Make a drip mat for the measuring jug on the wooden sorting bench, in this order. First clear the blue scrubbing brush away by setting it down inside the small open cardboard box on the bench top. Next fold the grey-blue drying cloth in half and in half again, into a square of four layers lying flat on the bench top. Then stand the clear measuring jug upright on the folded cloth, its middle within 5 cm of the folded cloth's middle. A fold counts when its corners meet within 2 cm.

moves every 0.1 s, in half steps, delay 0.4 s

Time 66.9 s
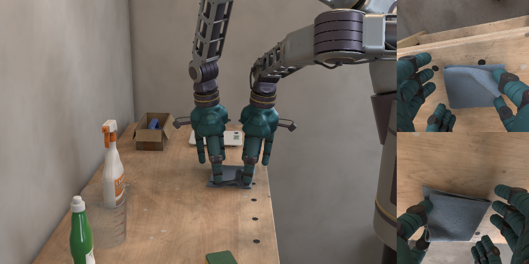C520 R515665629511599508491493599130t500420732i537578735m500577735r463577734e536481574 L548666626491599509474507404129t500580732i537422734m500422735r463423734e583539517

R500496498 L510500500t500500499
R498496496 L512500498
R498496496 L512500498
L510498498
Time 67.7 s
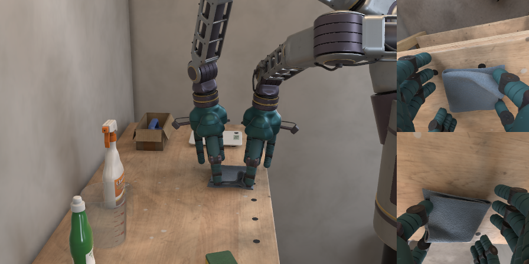C520 R514665628511599508491493599130t500419732i537578735m500577735r463577734e535481574 L550667625490599509473506404130t500580731i537422734m500422735r463423734e583539517

hold
hold
R506498502
R508498504500502500500
R506500502
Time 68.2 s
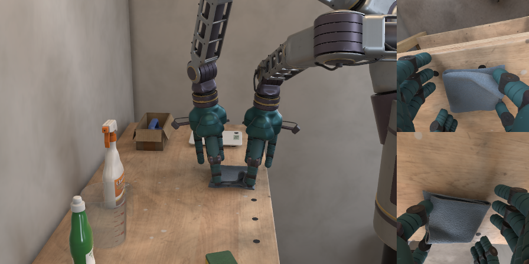C520 R514665628511599508491493599130t500419732i537578735m500577735r463577734e535481573 L551667625490599509473506404130t500581732i537422734m500422735r463423734e583539517

R504502500
R502502500
R500498498
R496496498
R496496496
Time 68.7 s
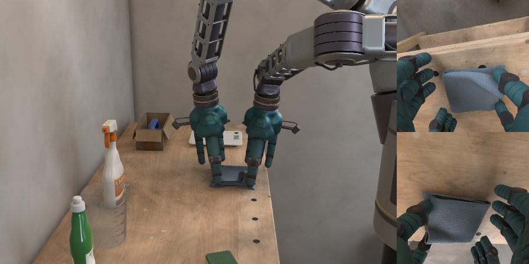C520 R515666628511599508491493599130t500419732i537578735m500577735r463577734e535482574 L551667625490599509473506404130t500581732i537422734m500422735r463423734e583539517

R496498496
R496498498
hold
hold
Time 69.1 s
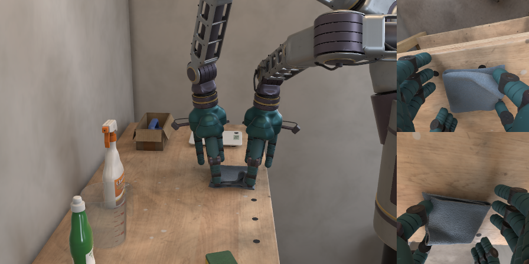C520 R514666628511599508491493599130t500419732i537578735m500577735r463577734e535482574 L551667625490599509473506404130t500581732i537422734m500422735r463423734e583539517

hold
L502492500
L502486500502498498500
Rt500501500 L506480500
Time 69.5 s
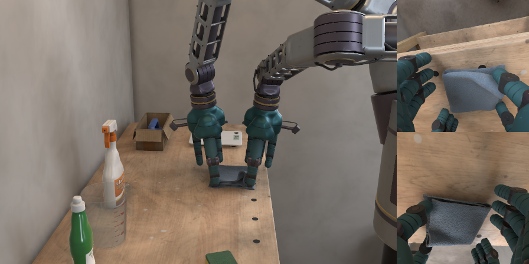C520 R513666628511599508491493599130t500419732i537578735m500577735r463577734e534483573 L551667625490599509473506404130t500581732i537422734m500422735r463423734e583539517

L510478498
L520478498
R502494498 L528482498
R502488498 L536482497e500498494
R504480500 L542480497
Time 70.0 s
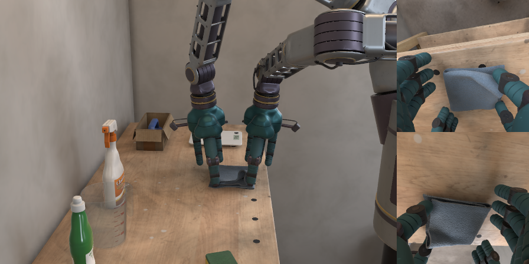C520 R513666628511599508491493599130t500419732i537578735m500577735r463577734e534483573 L551664625491599509474507404130t500581732i537422734m500422735r463423734e583537516

R508472502500504502500 L548474495
R512468504500508502500 L548468495
R522478510498516504500 L546464495
R530492514498522506500 L540464497
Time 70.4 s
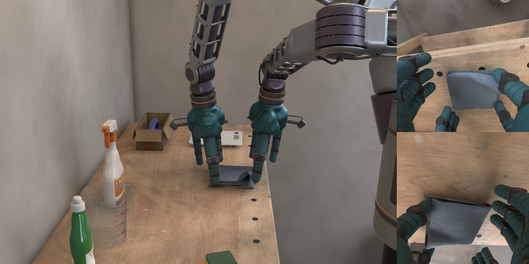C520 R513665628511599508491493599130t500420732i537578735m500577735r463577734e535482573 L557661625490599510474507404130t500581732i537422734m500422735r463423734e583534513

R536500519498526508500 L532468499
R534498519498528508500 L524474498e500496498
R532496515498526508500 L516480498
R526496510498520506500 L510488498
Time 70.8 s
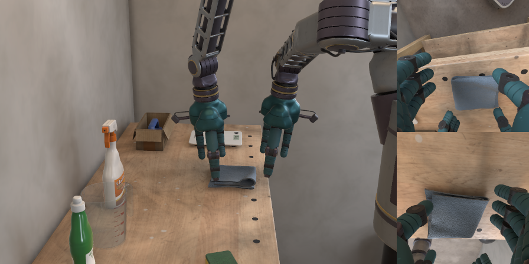C520 R516660629509599507500493600130t500420732i537578735m500577735r463577734e538477576 L566655624490599510474507404130t500581732i537422734m500422735r463423734e583528511

R516496506498510502500
hold
hold
R502496500500500500500
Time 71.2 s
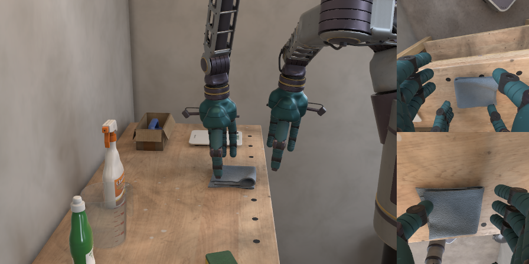C520 R522661632505600504519495598130t500420732i537578735m500577735r463577734e540472587 L570650624490599510474507404130t500581732i537422734m500422735r463423734e583526511

L502498500t500497500i500503500m500502500r500503500
R502496498500496500500 L494500502t500492500i500509500m500508500r500509500
R496496496502492496500 L484502502498500498500t500488500i500512500m500512500r500513500
R490496492504486494500 L462508505i500511500m500511500r500506500
